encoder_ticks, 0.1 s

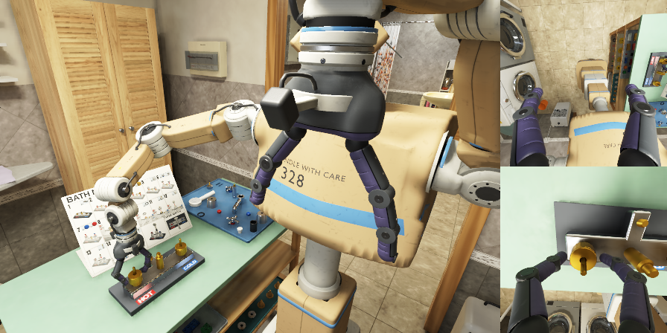R joints 60 63 -87 84 -64 -10 -74, 330 -473 86, 0 1 -100, -100 -3 0, 51, tips 0 -34 146, 0 33 146. L joints 158 -11 -146 67 -58 85 -113, 387 120 594, 1 0 -100, 0 -100 0, 126, tips 0 75 146, 0 -74 147. Torso joints 667. Base. Camera 619 219 759, -72 -57 -40, -63 78 1
2731,2767,1053,3000,1322,1932,1206,51,0,-34,146,0,33,146,3843,1924,384,2813,1391,3016,765,126,0,75,146,0,-74,147,667,0,0,2048

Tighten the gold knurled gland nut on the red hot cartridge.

2755,2768,1015,3006,1334,1938,916,51,0,-34,146,0,34,147,3843,1924,384,2813,1391,3016,765,126,0,75,146,0,-74,147,667,0,0,2048
